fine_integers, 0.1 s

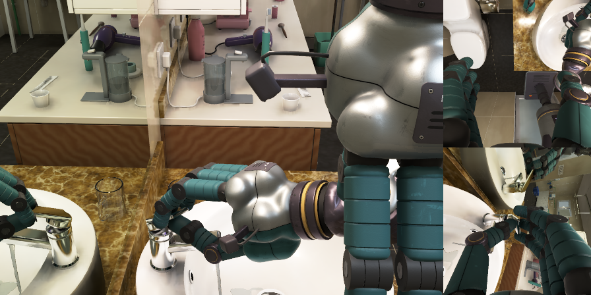R 1005 93 1016, 83 -41 -38, 26 -31 91, 2, tips 0 -16 231, 37 4 231, 0 14 235, -37 4 231. L 776 410 1226, 0 0 -100, 0 -100 0, 202, tips 0 120 232, 37 -117 234, 0 -117 234, -37 -117 234. Camera 902 761 1546, 4 -86 -51, -100 -4 0
100534,9270,101650,18260,9397,8257,163,0,-1568,23145,3685,390,23090,0,1425,23490,-3685,390,23089,77621,41040,122593,31405,4,3,20170,0,11958,23179,3685,-11692,23446,0,-11692,23447,-3685,-11692,23446

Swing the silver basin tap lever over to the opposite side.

101291,9557,102357,18101,9334,8508,22,0,118,22417,3685,438,23072,0,372,23038,-3685,438,23071,77670,41086,122573,31410,11,-15,20170,0,11958,23179,3685,-11692,23446,0,-11692,23446,-3685,-11692,23446
